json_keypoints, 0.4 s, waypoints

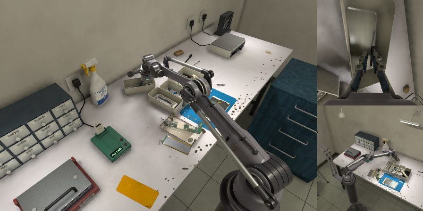R 733 -260 31, 37 -14 -92, 78 -49 39, 13. Camera 51 342 757, 48 -52 -71, -74 -68 -1
{"arm": {"points": [688.2, -243.6, 140.6, 720.2, -251.6, 24.0, 746.2, -268.1, 37.1]}}

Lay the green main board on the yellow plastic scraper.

{"arm": {"points": [648.0, -230.1, 218.2, 679.5, -238.4, 101.5, 705.5, -254.9, 114.4]}}
